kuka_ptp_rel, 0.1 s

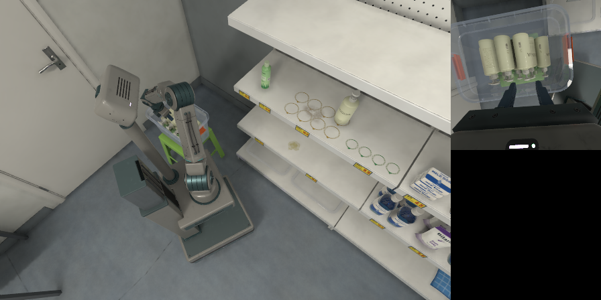R joints -65 32 41 108 -42 52 -71, 48 497 769, 19 8 -98, 35 -94 -1, 41. Torso joints 331. Base. Camera 83 -446 1890, 13 45 -88, 90 -43 -9

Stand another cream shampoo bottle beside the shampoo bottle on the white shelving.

PTP_REL {A1 -0.83, A2 0.32, A3 -0.25, A4 -0.34, A5 -0.90, A6 0.39, A7 0.22}
